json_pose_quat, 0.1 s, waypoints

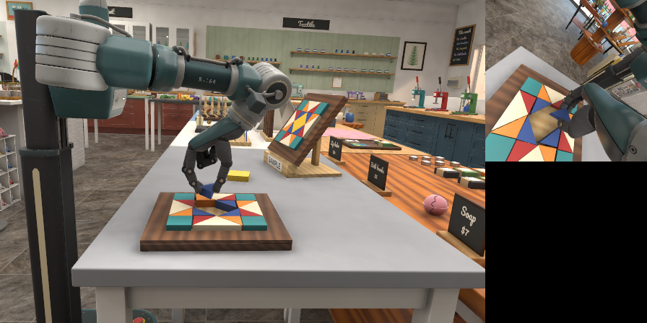R 375 -382 66, 0 1 -100, -99 12 0, 18, tips 15 30 124, 24 63 125, 6 63 125, -10 42 56, -22 42 51. Base. Camera 388 -1027 261, 8 97 -22, 100 -7 5
{"arm": {"position": [0.375, -0.382, 0.066], "rotation": [0.003, -0.663, 0.749, 0.004], "gripper": 0.018, "thumb": [0.015, 0.030, 0.124], "index": [0.024, 0.063, 0.125], "middle": [0.006, 0.063, 0.125], "ring": [-0.010, 0.042, 0.056], "little": [-0.022, 0.042, 0.051]}, "base": [0.000, 0.000, 0.000]}

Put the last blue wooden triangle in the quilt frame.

{"arm": {"position": [0.373, -0.398, 0.059], "rotation": [-0.002, -0.653, 0.757, 0.001], "gripper": 0.004, "thumb": [0.016, 0.040, 0.121], "index": [0.023, 0.057, 0.124], "middle": [0.006, 0.059, 0.123], "ring": [-0.010, 0.041, 0.057], "little": [-0.021, 0.042, 0.051]}, "base": [0.000, 0.000, 0.001]}
